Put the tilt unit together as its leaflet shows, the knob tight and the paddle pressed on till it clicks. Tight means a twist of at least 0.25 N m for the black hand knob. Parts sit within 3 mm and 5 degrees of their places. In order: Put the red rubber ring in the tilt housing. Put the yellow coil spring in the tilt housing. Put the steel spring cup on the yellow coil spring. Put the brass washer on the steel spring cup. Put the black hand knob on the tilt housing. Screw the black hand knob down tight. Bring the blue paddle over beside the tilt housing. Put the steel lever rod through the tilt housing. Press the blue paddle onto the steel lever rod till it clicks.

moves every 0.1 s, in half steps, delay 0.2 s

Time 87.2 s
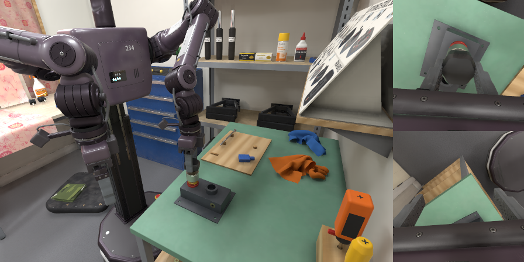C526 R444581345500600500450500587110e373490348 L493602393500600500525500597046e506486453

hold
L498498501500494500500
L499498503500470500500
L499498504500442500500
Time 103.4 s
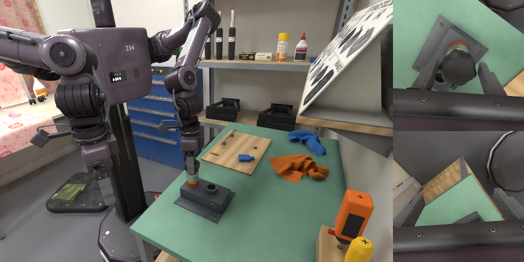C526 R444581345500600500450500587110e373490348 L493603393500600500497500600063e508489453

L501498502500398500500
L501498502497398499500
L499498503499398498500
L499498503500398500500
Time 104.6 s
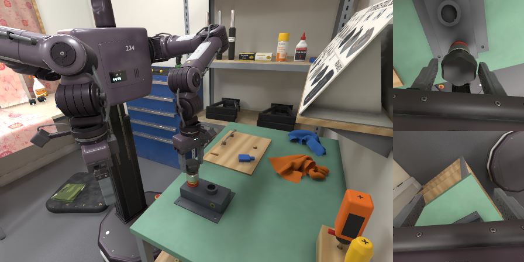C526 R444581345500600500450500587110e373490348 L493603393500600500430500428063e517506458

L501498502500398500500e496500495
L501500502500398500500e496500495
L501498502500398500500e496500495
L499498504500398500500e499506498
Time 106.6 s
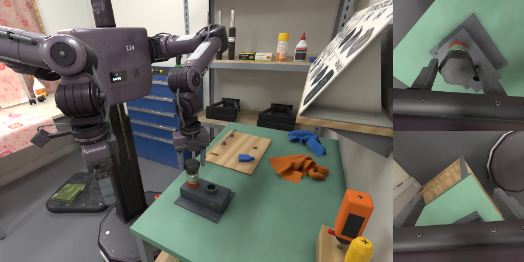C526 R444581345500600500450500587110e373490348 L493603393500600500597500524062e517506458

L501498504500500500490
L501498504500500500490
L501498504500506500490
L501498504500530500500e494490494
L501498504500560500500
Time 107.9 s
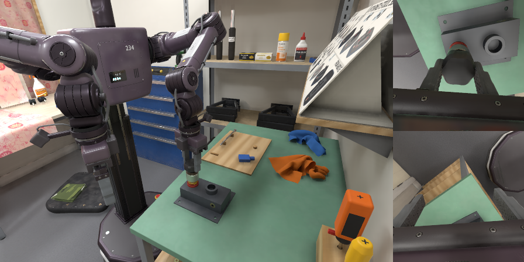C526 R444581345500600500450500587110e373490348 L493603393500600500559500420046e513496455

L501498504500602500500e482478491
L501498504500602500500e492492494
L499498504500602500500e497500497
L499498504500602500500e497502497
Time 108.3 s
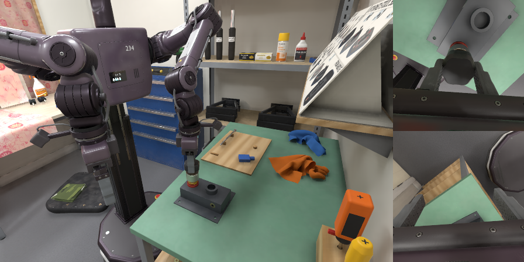C526 R444581345500600500450500587110e373490348 L493603393500600500487500401046e509490454

L499498503500602500500e499502498
L499498503500602500500e499504496
L499498503500602500500e499504496
L499498503500602500500e496502495
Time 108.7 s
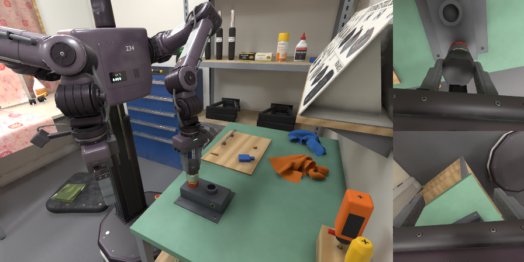C526 R444581345500600500450500587110e373490348 L493603393500600500421500439046e509490453

L499498503500602500500e496502495
L499498503500602500500e499502498
L499498503500602500500e496502495
L499498503500602500500e497500497
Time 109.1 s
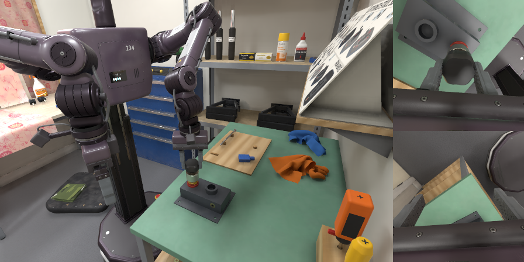C526 R444581345500600500450500587110e373490348 L493603393500600500401500512046e508490453

L501498502500602500500e497500497
L501498502500602500500e499502498
L501498502500602500500e499504498
L501498502500600500500
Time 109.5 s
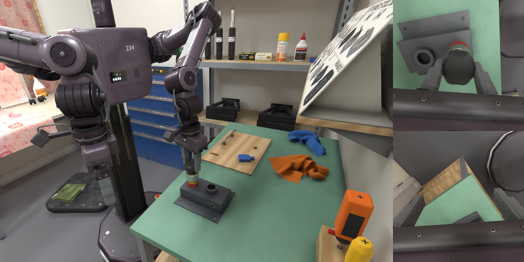C526 R444581345500600500450500587110e373490348 L493603393500600500438500578046e508489453

L501498502500588500500
L501498502500572500500
L501498504500542500500
L501498504500514500500
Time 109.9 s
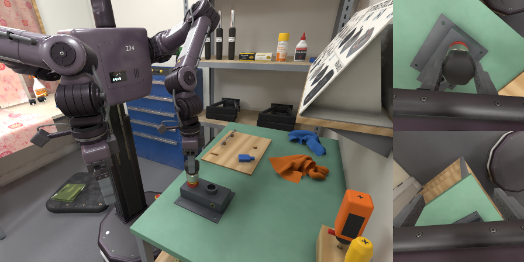C526 R444581345500600500450500587110e373490348 L493603393500600500506500600046e506487452

hold
hold
L501498502500502500517
hold
hold
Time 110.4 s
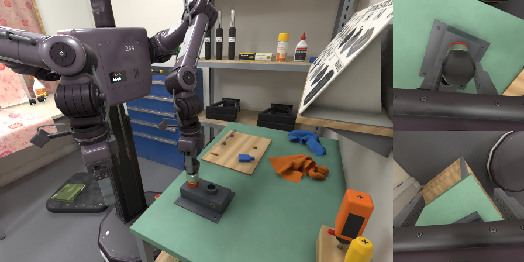C526 R444581345500600500450500587110e373490348 L493603393500600500524500597046e505486452

hold
L499498504
hold
L499498504500482500500
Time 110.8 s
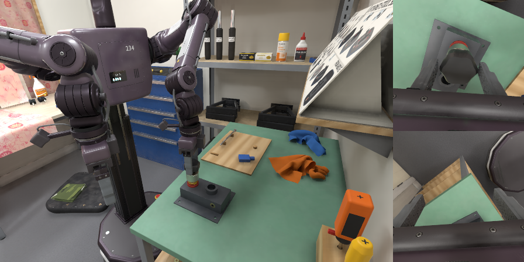C526 R444581345500600500450500587110e373490348 L493603393500600500525500597063e505486452

L499500503500454500500
L499500503500428500500
L501500502500410500500
L499500503500402500500
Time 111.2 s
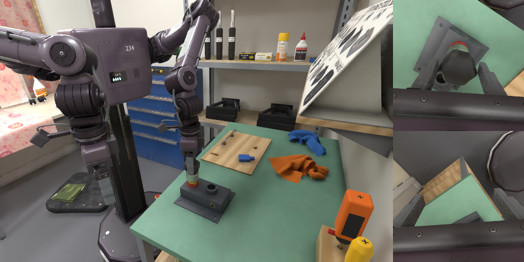C526 R444581345500600500450500587110e373490348 L493603393500600500502500600063e506487452

L499498503500398500500
L499498503499398498500
L501498504499398498500
L499498504498398501500
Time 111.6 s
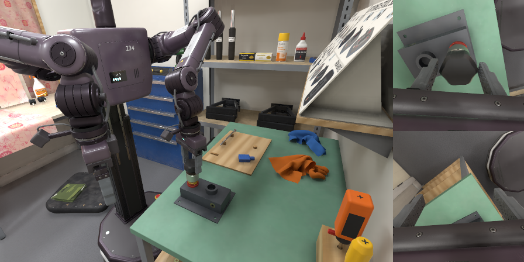C526 R444581345500600500450500587110e373490348 L493603393500600500433500574063e511493454

L499500504498398501500
L499500503500398500500
L499498503500398500500
L499498503500398500500e504524499
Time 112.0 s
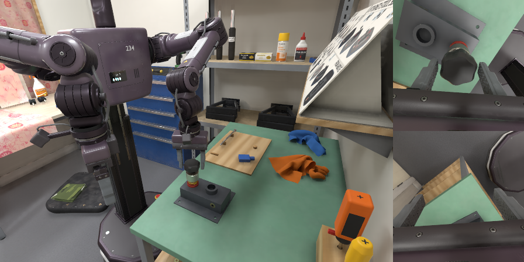C526 R444581345500600500450500587110e373490348 L493603393500600500400500505063e515500457

L501498502500398500500
L501498502500398500500e499510496
L499498504500398500500e499504498
L497498503500398500500e497496497
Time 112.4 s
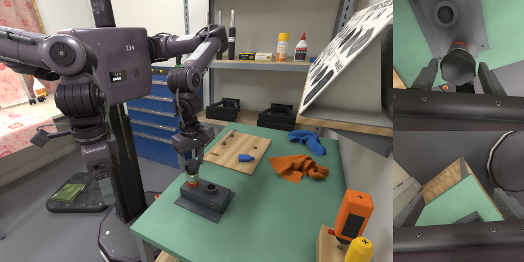C526 R444581345500600500450500587110e373490348 L493603393500600500426500433063e517506457

L499500503500398500500
L501500502500398500500e496502495
L501498504500398500500
L499498503500398500500e496498495
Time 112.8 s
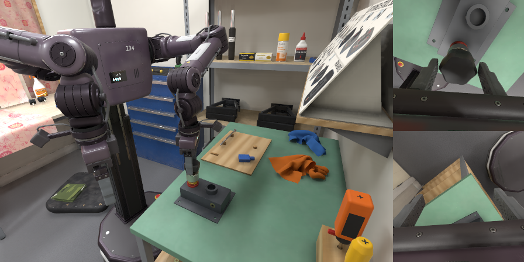C526 R444581345500600500450500587110e373490348 L493603393500600500494500400063e517507457

L499500503500398500500
L501498502499398498500e496502495
L501500504500396500500e497494497
L501498502500398500500e497494497
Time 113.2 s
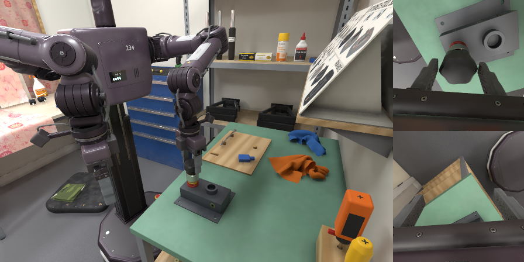C526 R444581345500600500450500587110e373489348 L493603393500600500566500425063e517507457

L499498503500398500500e499502498
L499498504500404500500e499504498
L499498504500418500500
L499500504500442500500
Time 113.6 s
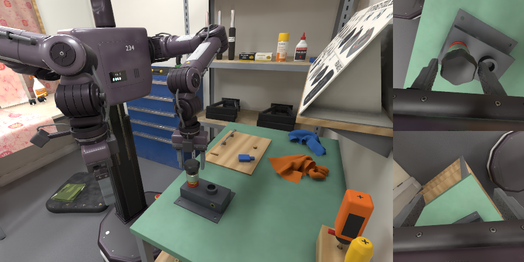C526 R444581345500600500450500587110e373490348 L493603393500600500600500493063e517506457

L501500504498474501500e500504500
L501498502
L499496503500500500500
L499498503500500500460
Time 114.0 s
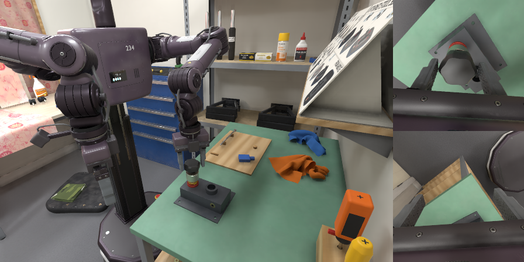C526 R444581345500600500450500587110e373490348 L493603393500600500596500527063e517508458

L499500503500500500460
L499500504500500500460
hold
hold
L501498502500500500460
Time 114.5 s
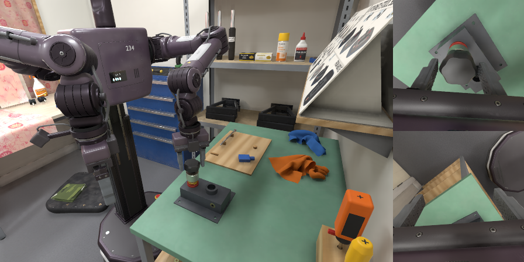C526 R444581345500600500450500587110e373490348 L493603393500600500596500527063e517507458

L501498502500500500490
L501498502500500500490
L501498502500508500490
L501498502500520500500
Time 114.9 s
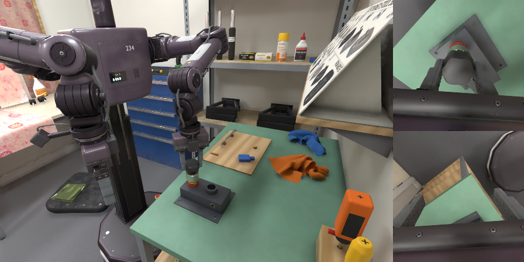C526 R444581345500600500450500587110e373490348 L493603393500600500596500527046e517507458

L501498502500528500500
L500498500500530500500
L501498502500532500500
L501498502500532500500
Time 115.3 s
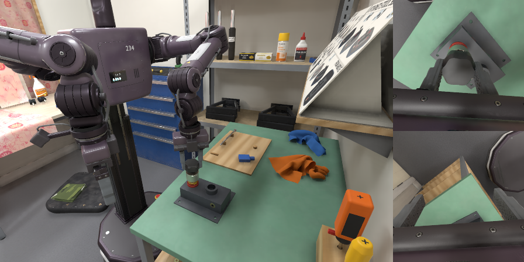C526 R444581345500600500450500587110e373490348 L493603393500600500599500513046e517507458

L501498502500524500500
L501498502500514500500
hold
hold
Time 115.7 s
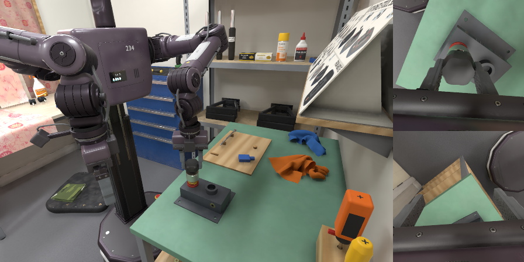C526 R444581345500600500450500587110e373490348 L493603393500600500600500495046e517506457

L501498502499502498517
hold
hold
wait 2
L499498503500502500500
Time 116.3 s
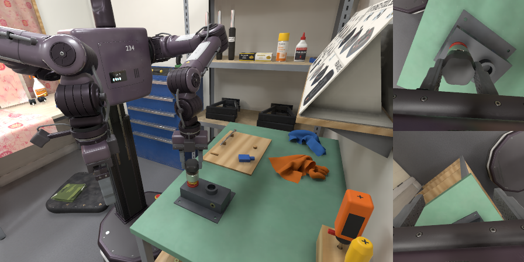C526 R444581345500600500450500587110e373490348 L493603393500600500600500494047e516506457

hold
hold
L499500504500522500500
L499500504500546500500e494486496
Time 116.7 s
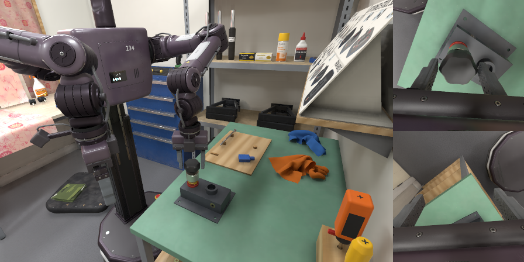C526 R444581345500600500450500587110e373490348 L493603393500600500600500493063e516505457

L499498503500564500500
L501498502500572500500
L501498502498576501500e489478493
L499496503498572501500
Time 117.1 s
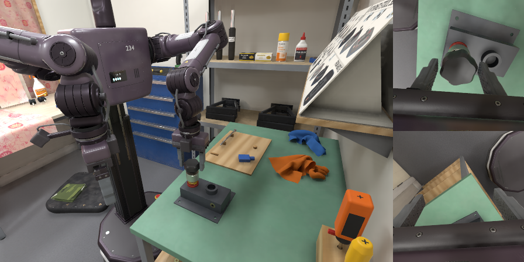C526 R444581345500600500450500587110e373490348 L493603393500600500590500457063e515503456

L499480503500544500500
L499462504500514500495
L507448510500506500500
L521446520500510500500
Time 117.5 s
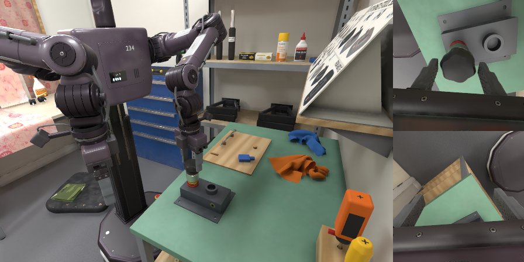C526 R444581345500600500450500587110e373490348 L493600393500600500565500424063e514498456

L540470540500518500505
L558502555500526500500e526486546
L566522563500532500500e526494548
L567528565500534500500e525498551
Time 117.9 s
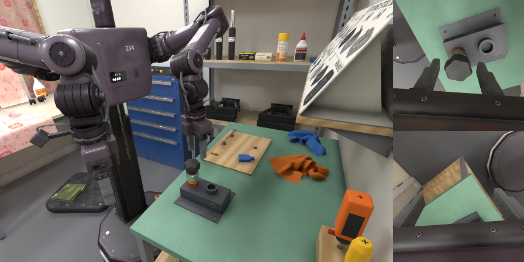C526 R443581345500600500450500587110e373490348 L499593398500600500557500418058e517492463

L566528567500536500500e525504553
L566528569500536500500e532522561
L570528568500534500500e534538567
L572528567500534500500e530544566
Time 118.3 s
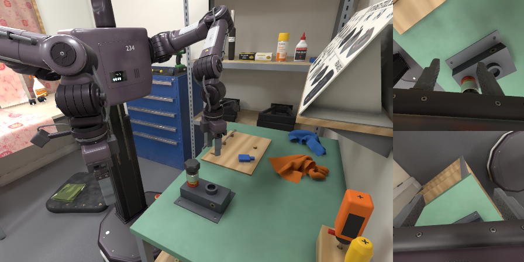C526 R444581345500600500450500587110e373490348 L515599412500600500533500406058e523491475

L574526566499536498500e522534562
L572526565499536498500e516530556
L567530564500530500500e513534553
L564534561500522500500e510538549
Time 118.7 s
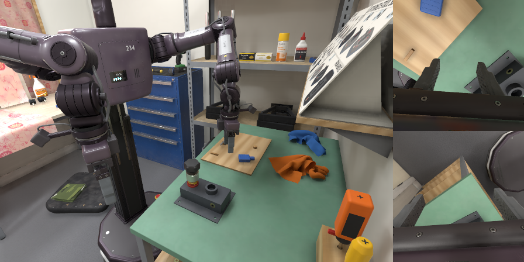C526 R444581345500600500450500587110e373490348 L531605426500600500506500400058e529498490

L556540556499514498500e506536538
L544544547
L528548533
L514548518e503540497
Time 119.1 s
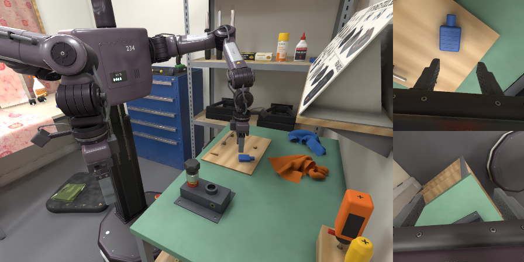C526 R444581346500600500450500587110e373490348 L544614439500600499492499400058e532506502

Re508498499 L505540509502500499500e502538493
L497530505
L494514502
L498500501
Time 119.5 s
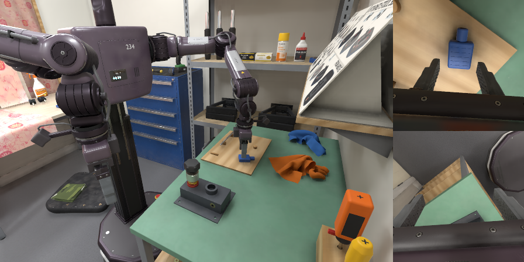C526 R444581346500600500450500587110e373489348 L548624442500600500492500400058e532512503

hold
hold
hold
hold
L498498501
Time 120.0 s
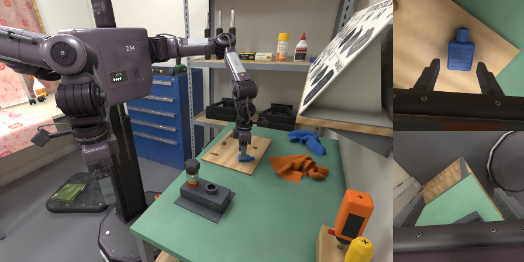C526 R444581346500600500450500587110e373490348 L547625442500600500492500400058e532514503

L496498499
hold
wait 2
L498508501
L496518501
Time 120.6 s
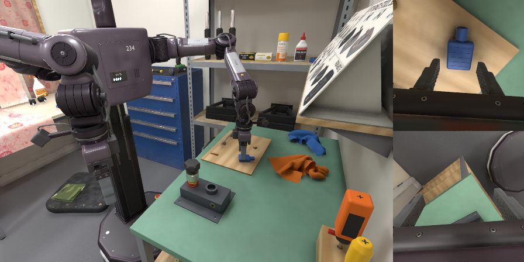C526 R444581346500600500450500587110e373490348 L547625442500600500492500400058e532514503

L496524501
L498524501
L498514501
hold
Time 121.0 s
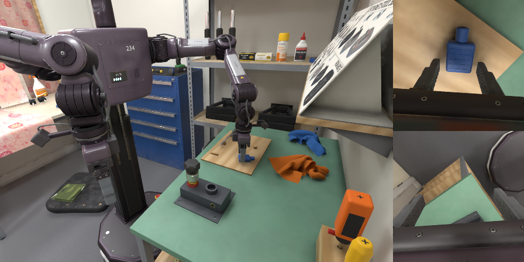C526 R444581346500600500450500587110e373490348 L547628442500600500492500400058e532516501

hold
L499498503498500501460
L499498503498500501460
L499500503500500500460
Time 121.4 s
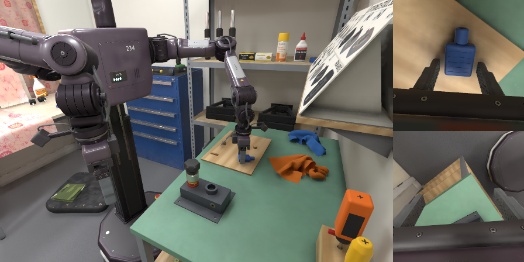C526 R444581346500600500450500587110e373490348 L547630442500600500492500400058e532517501

hold
hold
L498498501500500500460
L498498501500500500490
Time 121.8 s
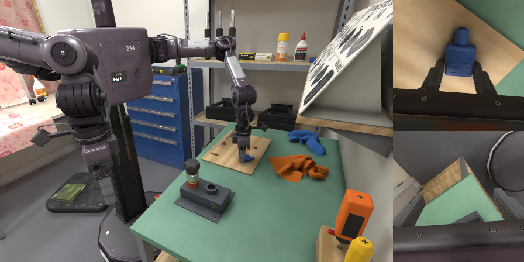C526 R444581346500600500450500587110e373490348 L547630442500600500492500400042e532517501

L500498500500500500490
L501498502499500498490
L499498503
L499498503500500500500
L498498501
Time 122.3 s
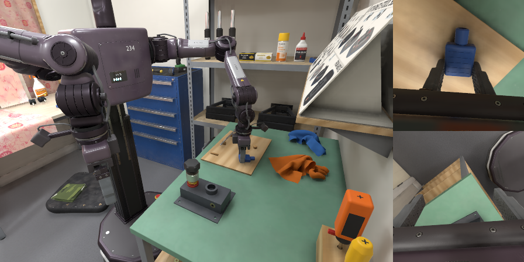C526 R444581346500600500450500587110e373490348 L547630442500600500492500400041e532517501

hold
hold
hold
R506500511497496497460 L498480501
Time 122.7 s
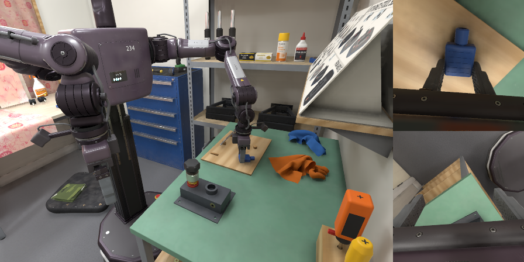C526 R444581346500600500450500587110e373490348 L547630442500600500492500400041e532517501

R516502522496494493460 L495460497500498500500
R527502538492490488460 L489448493503492501500
R536504547489486485500 L484446490506484504500
R542506552488484483460 L476458485509476508500
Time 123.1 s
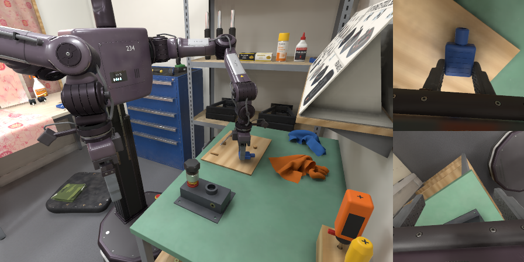C526 R446582349503600498447504585107e373490348 L546625441500600500493500400041e532515502

R544506553488482481460 L470472480511470509500
R544506553488482481472 L469478476514468510500e498498448
R543506554488482481500 L471476474514468510500e494498443
R541506556488482483500 L469476474514468510500e496496449
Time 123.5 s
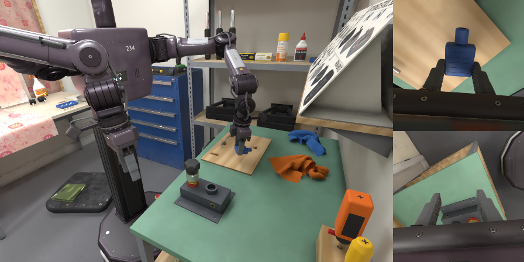C526 R456583360517598489438519576049e377490348 L541617438494600506512507401041e532512498

R541502556488484481500 L465478478512466511500e493492454
R543500555488484481500 L465476478511466509500e489492453
R543500555488482481500 L467474477513468508500e488488451
R544502557488482483500 L467476475514468510500e488486451
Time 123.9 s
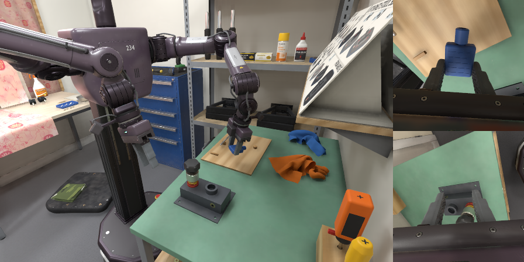C526 R466584371532593483433535565042e385489348 L534612432483598514536519409041e531511488

R544502557488484483500 L468480473512466511500e484490451
R544500559488484481500 L468480473511466509500e483490455
R542500560488482481500e566502521 L467478475511468509500e485490459
R542500558488482481500 L466476473512468511500e486490463
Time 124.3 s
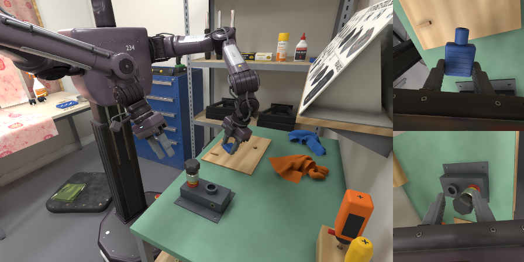C526 R476585384546586479431550552042e398488350 L527607426472594518556531423041e528508479

R541502556488482481500 L466478473512468511500e483492461
R541502556488482483500 L465480471513468508500e484498463
R541502554488484483500 L467480469513466508500e485500467
R543502554488484481500 L467476471512466511500e487498473
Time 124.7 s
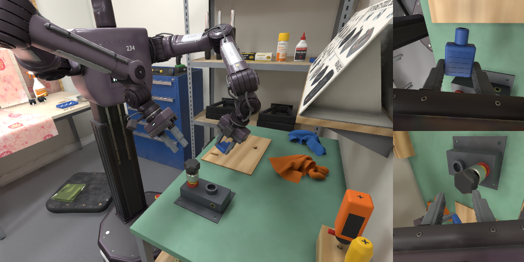C526 R486585396561576479433564537042e412489355 L520602420461590518570542442041e525505472

R542504558488482481500 L471472474512468511500e488498476
R540502559488484481500 L472474473511468509500e489502480
R536502558488484483500 L471478474511470509500e493504483
R527500546489488487500 L477482480509476508500e496504489
